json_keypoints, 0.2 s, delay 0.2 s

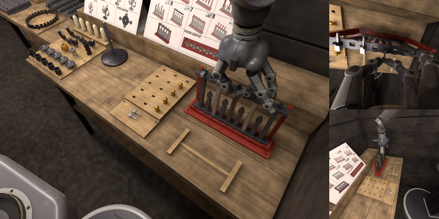R 609 -269 232, 2 -7 -100, -8 -99 7, 8, tips 0 -17 175, 30 95 176, 0 14 178, -30 108 170. Base. Camera 170 -303 668, 52 33 -79, 47 -88 -6
{"arm": {"points": [607.4, -259.8, 351.4, 610.3, -254.8, 230.8, 608.2, -282.2, 232.7], "thumb": [0.0, -16.9, 175.3], "index": [30.3, 94.5, 175.8], "middle": [0.0, 13.9, 177.7], "ring": [-30.3, 107.8, 170.5]}, "base": [0.0, 0.0, 0.000]}

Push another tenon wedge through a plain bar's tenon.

{"arm": {"points": [617.0, -262.2, 351.3, 619.7, -261.0, 231.0, 618.1, -280.9, 232.4], "thumb": [0.0, -11.3, 172.9], "index": [30.3, 94.6, 175.7], "middle": [0.0, 4.6, 173.6], "ring": [-30.3, 108.2, 169.9]}, "base": [0.1, 0.0, 0.000]}
